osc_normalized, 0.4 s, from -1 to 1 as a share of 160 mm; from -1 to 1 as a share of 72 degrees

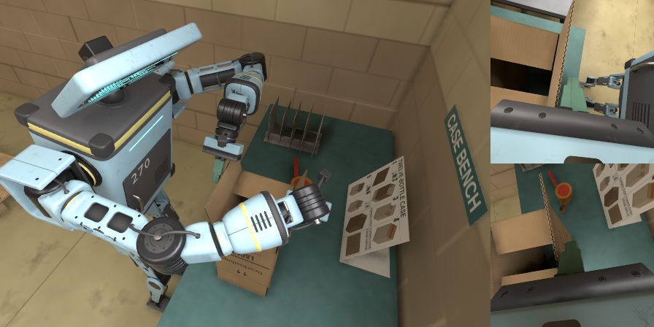R 596 0 413, 1 57 -82, 100 -2 -1, 0. L 318 8 413, -2 -57 -82, -100 2 1, 0. Base. Camera 569 -507 1070, -21 66 -72, 94 33 4

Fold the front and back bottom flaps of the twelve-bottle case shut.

[-0.214, -0.005, 0.032, -0.001, 0.000, 0.012, 0.98, 0.216, -0.004, 0.044, -0.001, -0.001, 0.015, 0.99, 0.000, 0.000, 0.000]
